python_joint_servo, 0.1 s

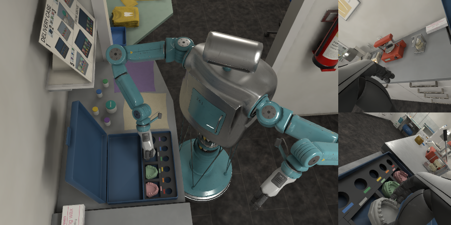R joints 93 44 -121 120 -137 33 -134, 399 -101 75, 0 0 -100, 58 81 0, 51, tips 15 10 124, 21 74 125, 4 78 125. L joints 65 104 -22 124 102 -85 28, 330 416 419, 0 0 -100, -100 0 0, 96, tips 15 12 123, 21 -106 124, 4 -106 125. Torso joints 381. Base. Camera 827 399 1454, -40 -36 -84, -71 70 4
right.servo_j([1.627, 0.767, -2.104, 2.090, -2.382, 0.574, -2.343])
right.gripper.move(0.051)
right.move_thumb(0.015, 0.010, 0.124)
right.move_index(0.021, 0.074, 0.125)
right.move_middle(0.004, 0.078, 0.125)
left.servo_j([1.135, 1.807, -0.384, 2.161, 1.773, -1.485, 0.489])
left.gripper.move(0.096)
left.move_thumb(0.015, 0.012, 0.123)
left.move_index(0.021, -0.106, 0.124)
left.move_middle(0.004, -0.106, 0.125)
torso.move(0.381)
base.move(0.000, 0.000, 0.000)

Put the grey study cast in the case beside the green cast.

right.servo_j([1.639, 0.757, -2.120, 2.089, -2.375, 0.556, -2.356])
right.gripper.move(0.037)
right.move_thumb(0.017, 0.037, 0.120)
right.move_index(0.020, 0.056, 0.121)
right.move_middle(0.004, 0.068, 0.123)
left.servo_j([1.134, 1.804, -0.376, 2.158, 1.775, -1.491, 0.489])
torso.move(0.379)
